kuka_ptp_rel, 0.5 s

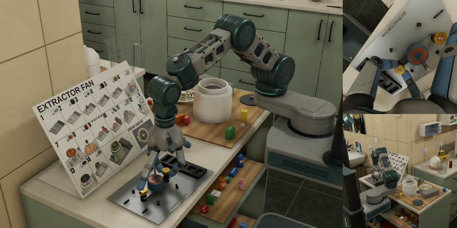R joints 12 -82 43 76 0 61 72, 380 411 50, 0 0 -100, 100 -3 0, 20, tips 0 -20 157, 129 0 133, 0 19 159, -127 0 135. Torso joints 518. Base. Camera -175 1287 797, 46 -75 -47, -86 -51 -1

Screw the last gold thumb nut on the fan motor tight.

PTP_REL {A1 0.12, A2 -0.45, A3 -0.11, A4 0.01, A5 0.70, A6 0.00, A7 36.80}
GRIP(5.2)
SET_torso({t1 -0.9})
